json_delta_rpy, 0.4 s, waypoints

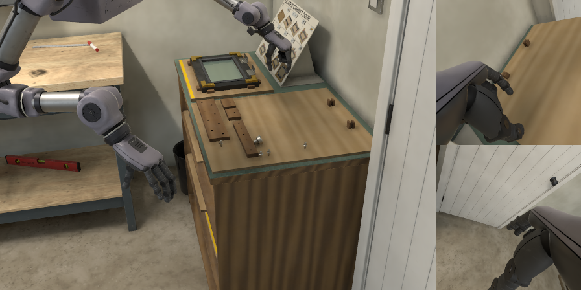R 257 -318 173, -1 -10 -100, 100 5 -2, 96, tips 15 -12 123, 26 105 124, 5 106 125, -16 106 122, -40 102 103. L 361 570 141, -1 -6 -100, -100 7 1, 33, tips 15 -14 124, 24 -80 126, 5 -44 74, -11 -40 66, -27 -38 59. Base. Camera 752 -1152 843, -31 81 -51, 94 33 -4

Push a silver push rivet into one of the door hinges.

{"right": {"position": {"x": -0.1, "y": -0.2, "z": 0.0}, "rotation": {"roll": 0.1, "pitch": 0.0, "yaw": 0.0}, "thumb": {"thumb_x": 0.0, "thumb_y": 0.1, "thumb_z": 0.0}, "index": {"index_x": 0.0, "index_y": -0.1, "index_z": 0.0}}, "left": {"position": {"x": -1.7, "y": -148.1, "z": -10.9}, "rotation": {"roll": -2.5, "pitch": 3.5, "yaw": -22.4}, "grip": 0.13, "thumb": {"thumb_x": 0.0, "thumb_y": -13.7, "thumb_z": 0.0}, "index": {"index_x": -1.2, "index_y": 17.3, "index_z": 0.1}, "middle": {"middle_x": 0.0, "middle_y": -0.1, "middle_z": 0.0}, "ring": {"ring_x": -0.1, "ring_y": -0.1, "ring_z": -0.2}, "little": {"little_x": 0.0, "little_y": 0.0, "little_z": 0.1}}}
